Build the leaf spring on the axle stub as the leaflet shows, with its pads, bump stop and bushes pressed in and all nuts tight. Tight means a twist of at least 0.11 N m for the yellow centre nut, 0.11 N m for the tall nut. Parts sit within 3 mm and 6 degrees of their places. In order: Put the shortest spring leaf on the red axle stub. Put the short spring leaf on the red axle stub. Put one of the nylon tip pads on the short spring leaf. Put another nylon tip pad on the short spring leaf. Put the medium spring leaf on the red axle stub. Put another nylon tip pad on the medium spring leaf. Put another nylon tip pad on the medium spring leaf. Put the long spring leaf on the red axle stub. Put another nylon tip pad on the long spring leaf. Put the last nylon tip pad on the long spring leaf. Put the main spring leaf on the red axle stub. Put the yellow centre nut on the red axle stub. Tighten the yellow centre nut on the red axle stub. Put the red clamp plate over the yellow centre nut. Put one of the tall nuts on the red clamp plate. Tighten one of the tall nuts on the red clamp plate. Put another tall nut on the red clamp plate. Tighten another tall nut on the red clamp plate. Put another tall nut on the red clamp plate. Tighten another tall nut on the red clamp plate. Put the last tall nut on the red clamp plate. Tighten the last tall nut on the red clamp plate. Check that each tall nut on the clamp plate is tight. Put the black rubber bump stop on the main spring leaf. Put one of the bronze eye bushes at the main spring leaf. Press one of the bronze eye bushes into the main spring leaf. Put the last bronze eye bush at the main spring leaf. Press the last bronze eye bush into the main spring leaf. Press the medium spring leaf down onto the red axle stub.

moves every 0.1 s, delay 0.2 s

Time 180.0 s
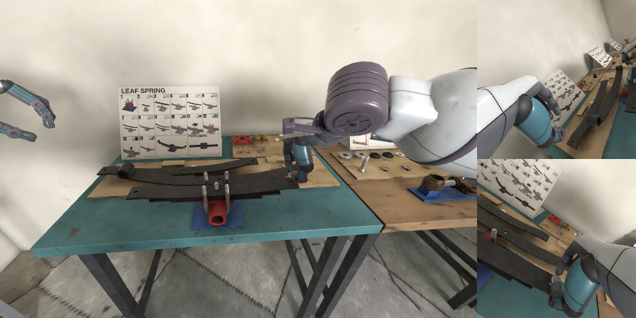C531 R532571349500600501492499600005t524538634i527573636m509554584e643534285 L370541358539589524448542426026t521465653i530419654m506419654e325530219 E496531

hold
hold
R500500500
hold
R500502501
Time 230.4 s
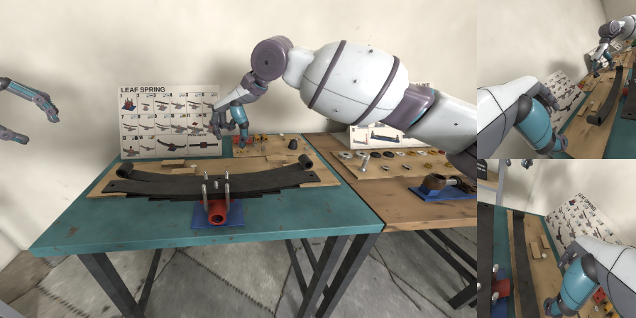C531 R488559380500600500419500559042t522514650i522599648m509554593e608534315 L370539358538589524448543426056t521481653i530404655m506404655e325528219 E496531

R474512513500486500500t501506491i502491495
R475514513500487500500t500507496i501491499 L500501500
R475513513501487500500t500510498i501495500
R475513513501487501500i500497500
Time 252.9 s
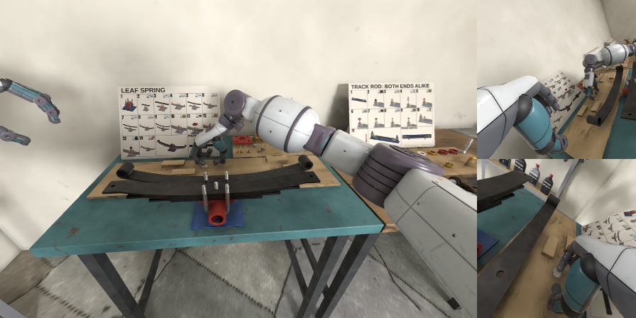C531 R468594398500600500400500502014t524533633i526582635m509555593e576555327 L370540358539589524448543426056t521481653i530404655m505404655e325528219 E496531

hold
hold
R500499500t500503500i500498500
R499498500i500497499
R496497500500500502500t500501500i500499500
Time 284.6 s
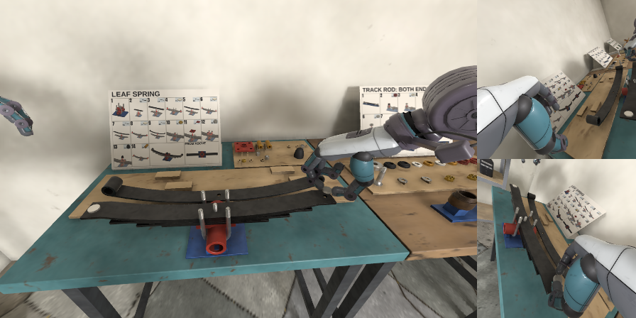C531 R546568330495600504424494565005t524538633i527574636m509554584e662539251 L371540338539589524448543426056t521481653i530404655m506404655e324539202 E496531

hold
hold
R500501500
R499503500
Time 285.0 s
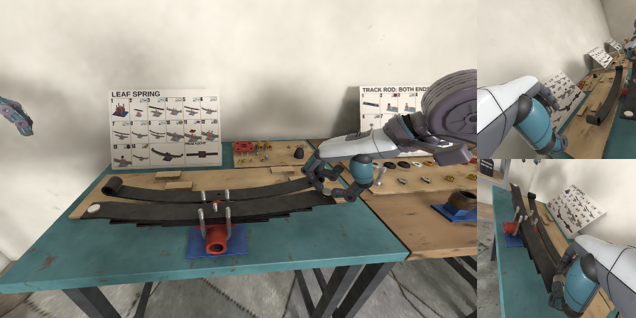C531 R546569330495600504424494565005t523538633i527574636m509554584e662540251 L372540338539589524448543426056t521481653i530404655m505404655e324539202 E496531

R499504500
R500504500
R500502500
hold
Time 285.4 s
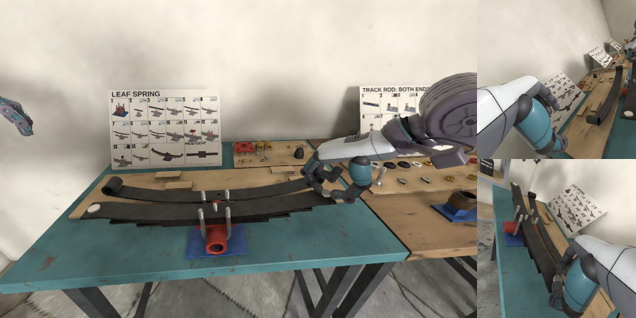C531 R545570330495600504424494565005t523538633i527574636m509554584e662540251 L372540338539589524448543426056t521481653i530404655m505404655e324539202 E496531

hold
R500500499
hold
R500501499
hold
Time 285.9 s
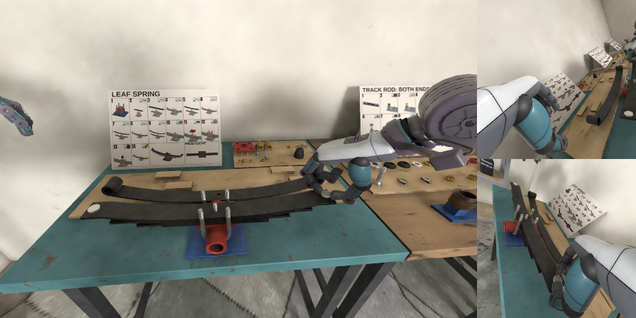C531 R546570330495600504424494565005t523538633i527574636m509554584e662540251 L372540338539589524448543426056t521481653i530404655m505404655e324539202 E496531

R500502500
hold
R500502500
R500502500
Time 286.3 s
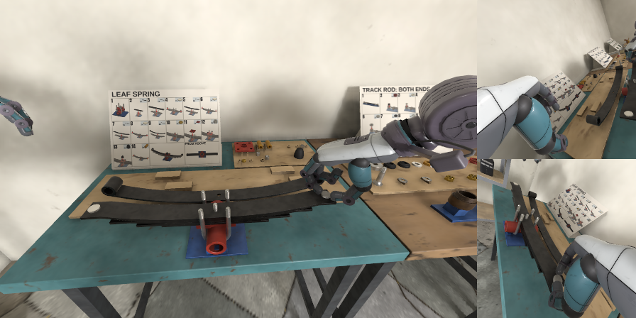C531 R545571329495600504424494565005t523538633i527574636m509554584e662540251 L372540338539589524448543426056t521481653i530404655m505404655e324539202 E496531

hold
hold
R500503501
R501504501
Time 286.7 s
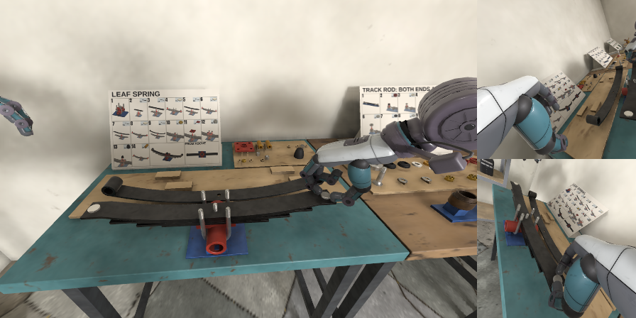C531 R545571330495600504424494565005t523538633i527574636m509554584e662540251 L372540338539589524448543426056t521481653i530404655m505404655e324539202 E496531

R500504501
Rt501503499
R500504501
Rm500500499
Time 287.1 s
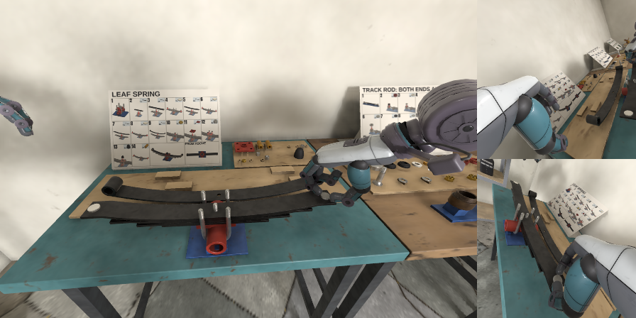C531 R546572330495600504424494565005t523538633i527574636m509554584e663540251 L372540338539589524448543426056t521481653i530404655m506404655e324539202 E496531

R500504500
hold
hold
R500502500
R500501501
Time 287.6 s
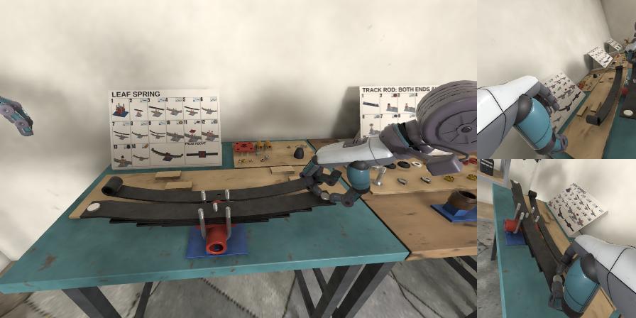C531 R546572330495600504424494565006t524538633i527574635m509554583e662541251 L372540338539589524448543426056t521481653i530404655m506404655e324539202 E496531

R500500501
R500500501
R500499500
R500499500
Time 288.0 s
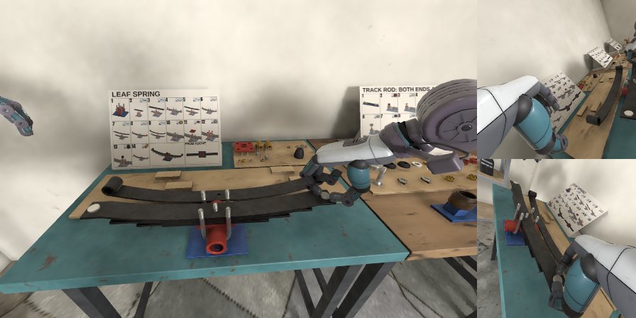C531 R545572330495600504424494565006t524538633i527574636m509554583e662541251 L372540338539589524448543426056t521481653i530404655m505404655e324539202 E496531

R500498500
R499498500
R499498500m500500501
Rt501503499
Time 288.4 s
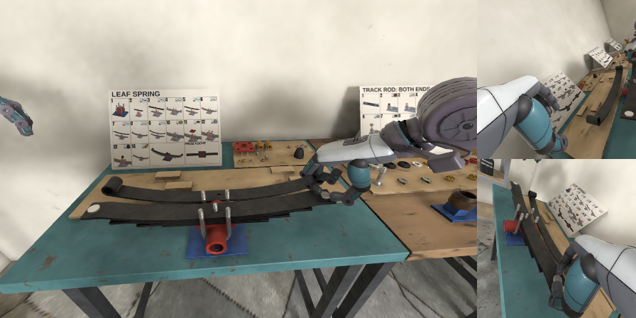C531 R545571330495600504424494565005t524538633i527574636m509554583e662540251 L371540338539589524448543426056t521481653i530404655m506404655e324539202 E496531

R500499500
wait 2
R500500499
R500501498t501504498
hold
Rt501503499
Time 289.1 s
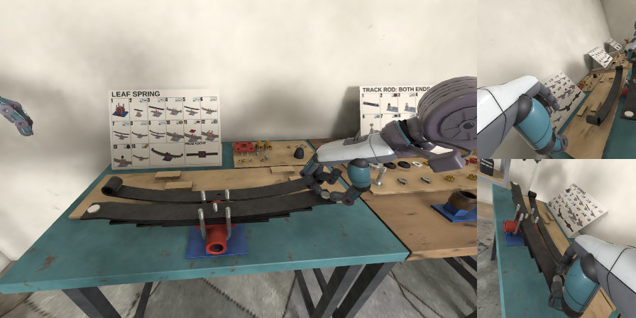C531 R545571330495600504424494565006t524538633i527574636m509554584e662540251 L372540338539589524448543426056t521481653i530404655m505404655e324539202 E496531

hold
Rm500500501
Rt500502499i500498499
Rt500501500i500499500m500501500
Rt500499500i500501500m500500499
hold
Rt500498500i500502500
Rt500497500i499505500m500500503
Rt500496500i499507500m500500506
Rt500498500i499506499m500500507
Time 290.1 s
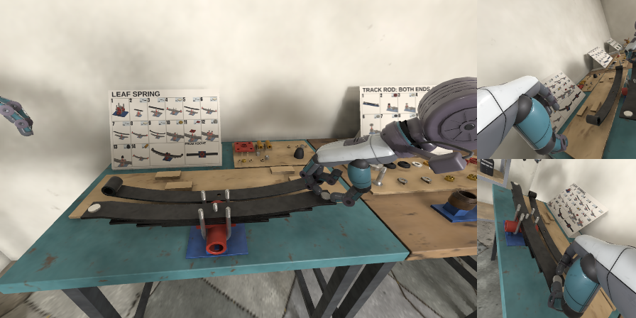C531 R545571329495600504424494565007t524537633i527575636m509554584e662540251 L372540338539589524448543426056t521481653i530404655m505404655e324539202 E496531

hold
Rt500501500m500500503
hold
hold
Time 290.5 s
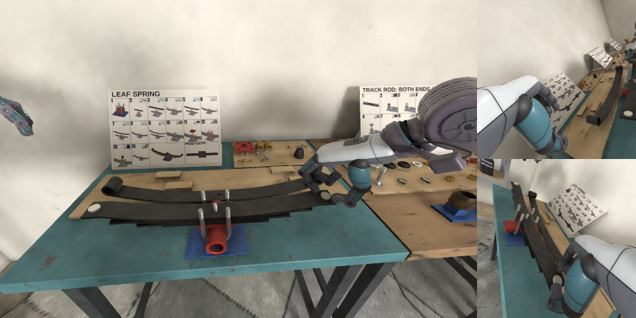C531 R545571329495600504424494565013t524534633i526582635m509554591e662540251 L372540338539589524448543426056t521481653i530404655m505404655e324539202 E496531

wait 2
R500496500
R501492500
R501488501
R500485501
R498483503500502499500e497493508
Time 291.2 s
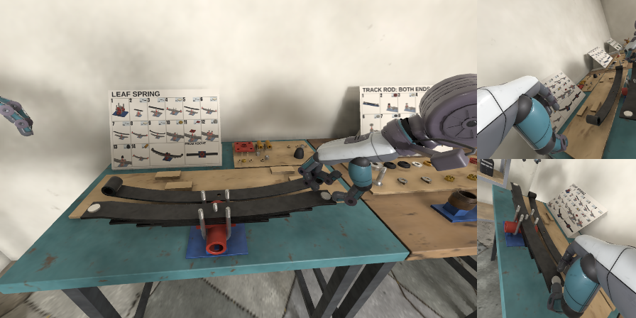C531 R546570330495600504424494565013t524534633i526582635m509554592e662540251 L372540338539589524448543426056t521481653i530404655m506404655e324539202 E496531

R496483505500505498500
R495486510501509497500
R494490514501513496500
R493491517501514496500
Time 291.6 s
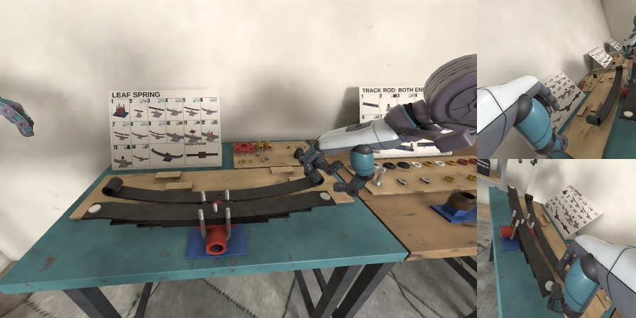C531 R545564331497600504427495568013t524535633i526582635m509554592e661539254 L372540338539589524448543426056t521481653i530404655m506404655e324539202 E496531

R493491517501514496500
R494491515501513496500e487490525
R495491513501511496500
R495492511501509496500
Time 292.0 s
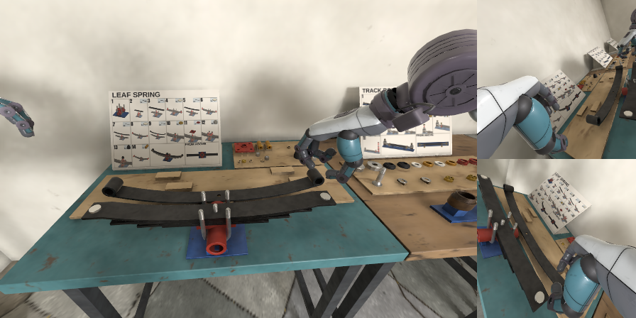C531 R543560337503600505441498580013t524535633i526582635m509554592e656537265 L371541338538589524448543426056t521481653i530404655m505404655e324539202 E496531

R495494509501508497500
R496496509501508497500
R496496509501507497500
R497497506501504498500
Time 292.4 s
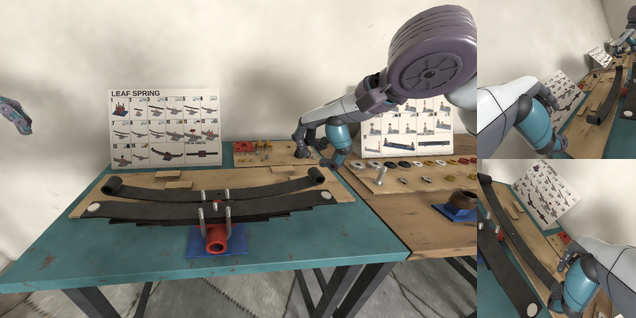C531 R541555342508600505453500588013t524535633i526582635m509554592e652532273 L372539338538589524448543426056t521481653i530404655m506404655e324539202 E496531

hold
hold
hold
hold
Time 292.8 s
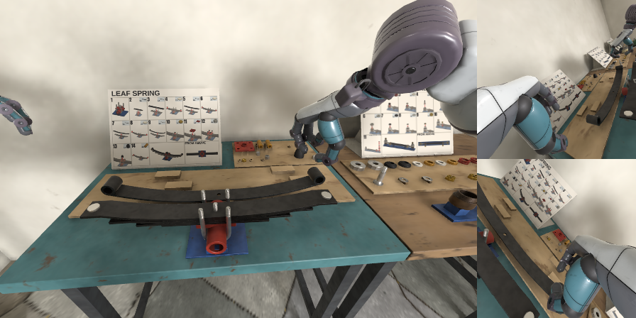C531 R540554344511599505459500591013t524535633i526582635m509554592e649531277 L372539338539589524448543426056t521481653i530404655m506404655e324538202 E496531

hold
R500501500
hold
hold
hold
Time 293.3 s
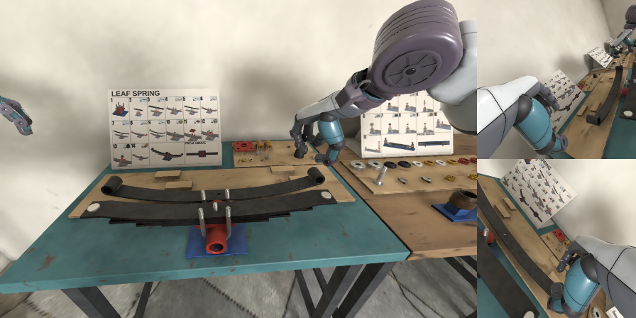C531 R540554344511599505459500591013t524535633i526582635m509554592e649531277 L372539338539589524448543426056t521481653i530404655m505404655e324539202 E496531

Rt500499501i500501502m500500501
Rt501492510i499511512m499501514
Rt501476519i500529520m498513539
Rt500463518i502540515m497548556
Rt500462508i505533505m498572545
Rt497475500i505515499m499562521
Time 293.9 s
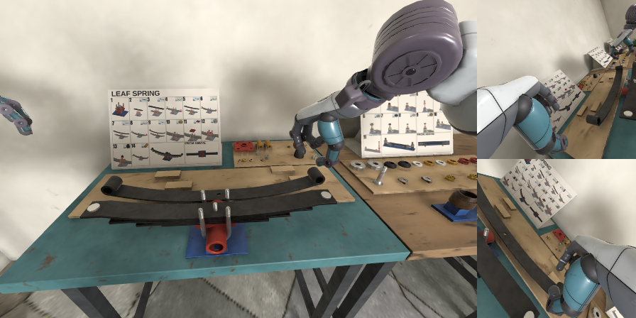C531 R540554344511599505459500591029t525525644i524596649m508555610e649531277 L372539338539589524448543426056t521481653i530404655m505404655e324539202 E496531

Ri503506499m500530504
Rm500511499
hold
Rt500499500
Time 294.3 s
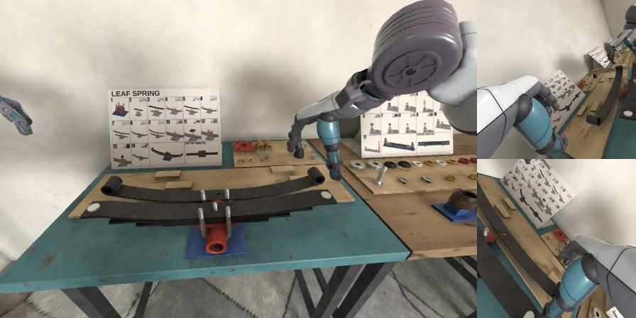C531 R540554344511599505459500591119t522487652i530627654m506627655e649531277 L372539338539589524448543426056t521481653i530404655m505404655e324539202 E496531

R500501500500501500500t500503501i500493501m500496500 L502500500500499501500t500499500i500501500m500501500
R499501501500502499500t500506501i500490501m500492500 L506501501499498501500t500495500i500503500m500502500
R498502503500502499500t500510501i500488500m500489500 L511502502499496502500t500499500i500501500m500501500
R496502504500503499500t500510500i500490500m500489500 L516503503498495504500t500495500i500503500m500502500
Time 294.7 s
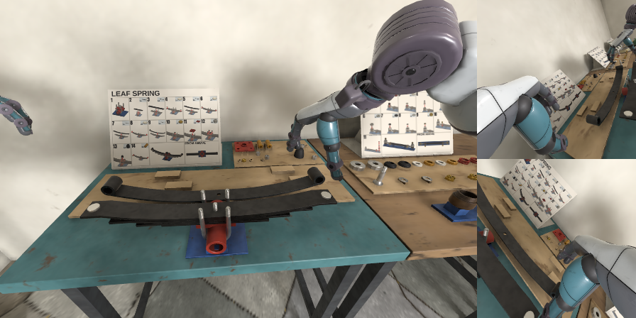C531 R540554344511599505459500591119t522487652i530628654m506630654e649531277 L372539338538589524448542426056t521481653i530404655m506404655e324539202 E496531

R496503505500503499500t499510500i500490500m500489500 L521504504497493505500t500501500i500499500m501500500
R495503505501504499500t499510500i500490500m500489500 L527504505497491506500
R495503506501505498500t500511500i500489500m500489500 L532505506496490507500i500499500m500499500
R493503507501506498500t500511500i500489500m500489500 L536506506496489508500
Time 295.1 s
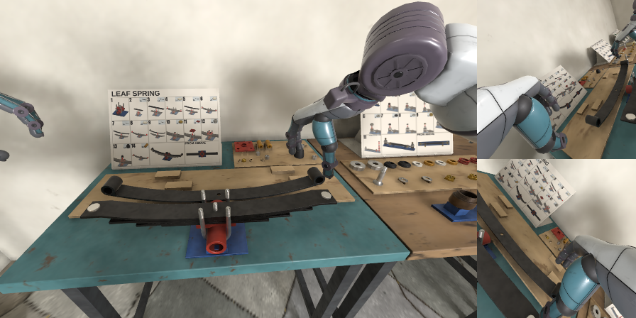C531 R539555346513599505463500593094t522499653i530613655m506616654e647531280 L378541339532592524451537421050t521477653i530407655m506406655e324538203 E496531

R492503509500506498500t500511500i500489500m500489500 L536507506495488508500
R492504509501507498500t500511500i500495500m500490500 L536506507496488508500
R491505509501507497500t500509500i500496500m500495500 L535506508496488508500
R490505510501508497500t500502500m500496500 L535508507495488509500
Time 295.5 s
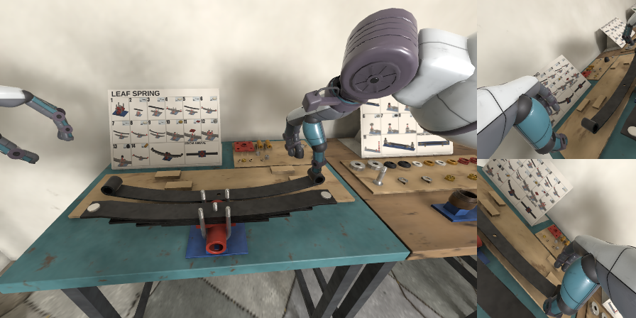C531 R536556349515599504471501596067t521512653i530599655m506602654e642530286 L391544341518596521461527412053t521479653i530405655m506405655e324532209 E496531

R490505511501508497500t500502500 L536509507495488509500e508472536
R490506511501508497500t500503500i500497500m500498500 L538508507496488508500
R491508509501508497500t500501500i500499500e483496516 L539507507496488508500
R494509507501508497500t500502500i500498500 L537506506495489509500e520463547
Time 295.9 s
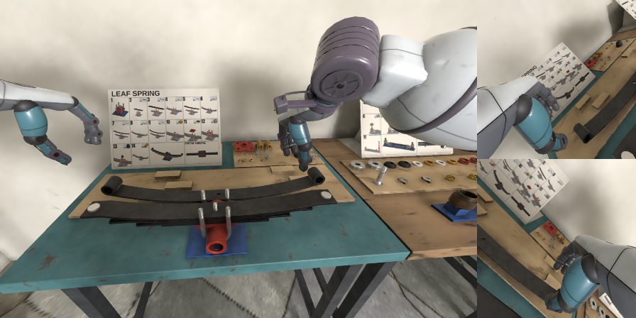C531 R533558353519598503482500598055t521519653i530595655m506595654e635529294 L405547344503599516475517405053t521479653i530405655m506405655e327521222 E496531

R498512505501505498500t500499500i500501500 L537508506495489509500
R500516504t501500500m500501500 L537508507495488508500
R503518503t500499500 L536509508495488508500
R505519502500500500500t500501500 L532511508495488509500e536469549
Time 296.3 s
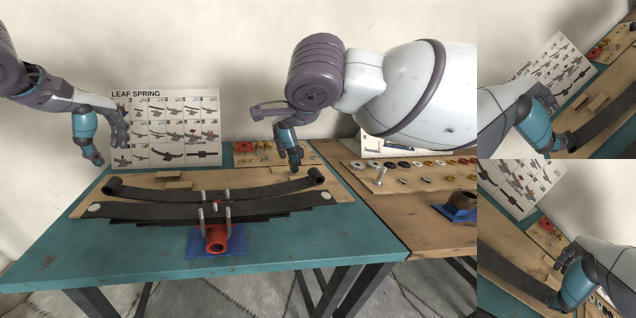C531 R530563356523597502492500600052t521521653i530593655m506594654e630529299 L421550347489599509490508401053t521479653i530405655m506405655e335507242 E496531

R505517501t499500500 L523517506496491507500
R503515500 L511525503498495504500
R502513499 L500531500
R501511500 L494534499
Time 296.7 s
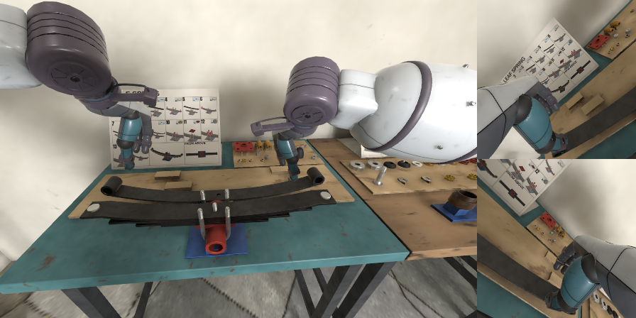C531 R531570357524597502492500600053t521521653i530594655m506595654e630533298 L433555349477597499506501400053t521479653i530405655m506405655e348494261 E496531

R502510501 L492532499e493517501
R503509501 L494529498
R502508501 L496524498
R502506500 L497518499
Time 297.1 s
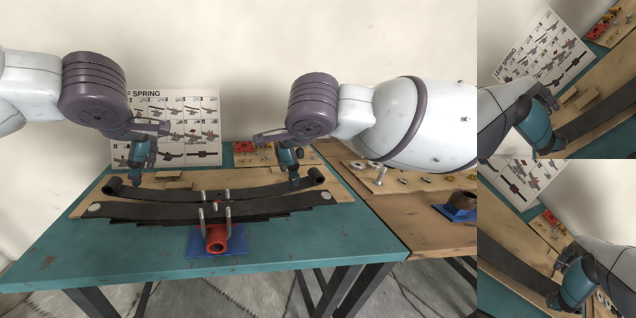C531 R533575357524597502492500600053t521521653i530595655m506595654e632536297 L432569349476597499508500400053t521479653i530405655m506405655e349498264 E496531

R501504499e501498499 L497513500
R500503500 L497509499
L498505499
R500501500 L499501500
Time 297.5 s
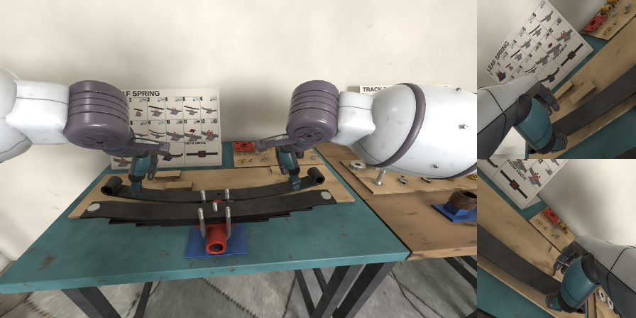C531 R533578357524597502492500600053t521521653i530595655m506595654e633536296 L430577349476597499508501400053t521479653i530405655m506405655e347501264 E496531

hold
hold
hold
R500504500 L499504500
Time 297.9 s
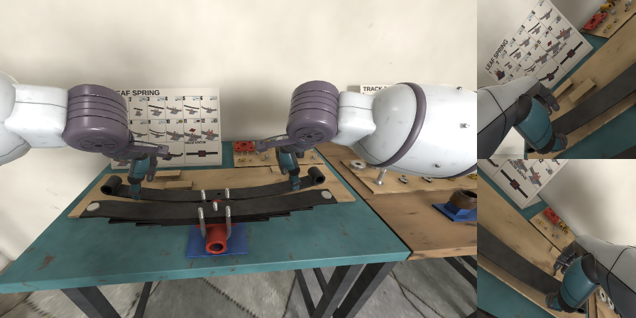C531 R533578357524597502492500600053t521521653i530595655m506595654e633536296 L430578349476597499508501400053t521479653i530405655m506405655e347502264 E496531

R501508501 L498508500
R502511501 L497512501
R503511500 L496513501
R503510499 L496511501
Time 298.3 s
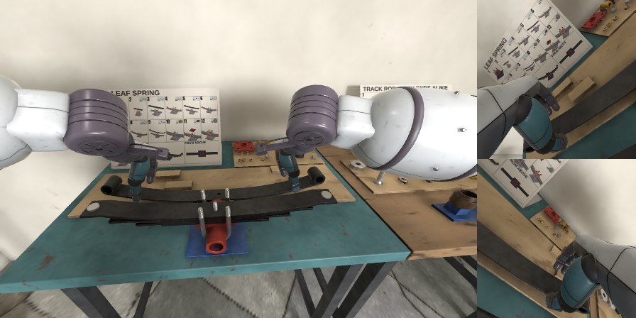C531 R534580358524597502492500600053t521521653i530595655m506595654e633537296 L429580349476597499508501400053t521479653i530405655m506405655e347503264 E496531

R503509499 L497508501
hold
R501502500
L500500500
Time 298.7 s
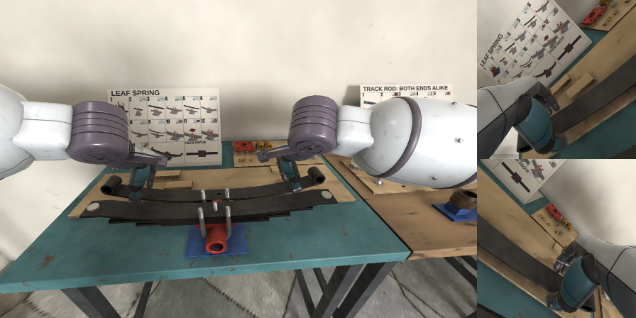C531 R535584357524597502492500600053t521521653i530595655m506595654e634539295 L428584349476597499508500400053t521479653i530405655m506405655e346505264 E496531

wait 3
Rt500504500i500497500m500497500 Lt500496500i500504500m500504500
R499501500t500505500i500495500m500495500 Lt500495500i500505500m500505500
Ri500495500 Lt500495500i500505500m500505500
Rt501499500i500495500m500495500 Lt500501500i500505500m500505500
Rt501499500i500495500m500495500 Li500505500m500505500
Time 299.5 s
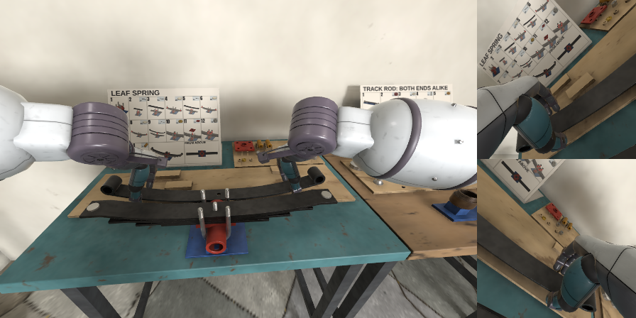C531 R535584357524597502492500600048t521523653i530592655m506593654e634539295 L428584349476597499508501400047t521477653i530409655m506408655e346505264 E496531

Ri500495500 Li500505500m500505500
Ri500495500m500495500 Li500500499m500505500
R500500500i501500500m500495500 Lt501493499i500503499m500502499
Rt500503500i500499500m500501500 Lt501481497i500510498m500504498
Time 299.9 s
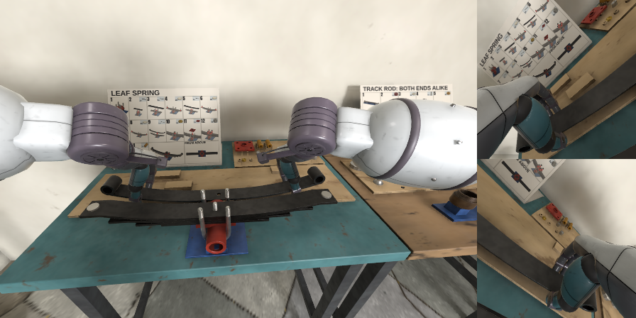C531 R535584357524597502492500600043t521522653i530586655m506587654e634539295 L428584349476597499508501400043t521478653i530414655m506413655e346505264 E496531

Rt501514498i500492498m500498499 Lt502471494i500518496m500508497
Rt502525495i499485496m500494498 Lt503470493i499519495m500510497
Rt503532492i499480494m500490497 Lt503469492i499521494m501512496
R500499500 L500499500
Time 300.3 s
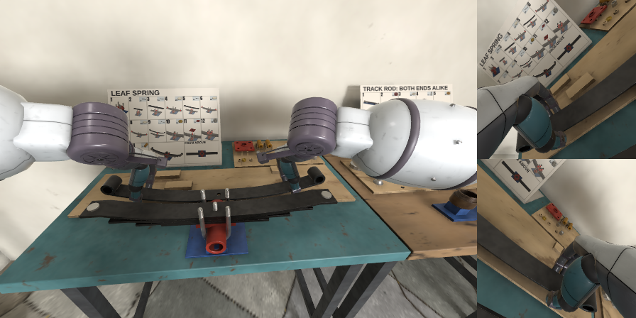C531 R535584357524597502492500600040t521524653i530585655m506586654e634539295 L428584349476597499508501400039t521474653i530415654m506414654e346505264 E496531

R500497500t503531492i500479494m500489497 L499497500
R500493500 L499493500
R500488499m501489496 L500489500
R500484499 L501486500
R500484499 L501485499
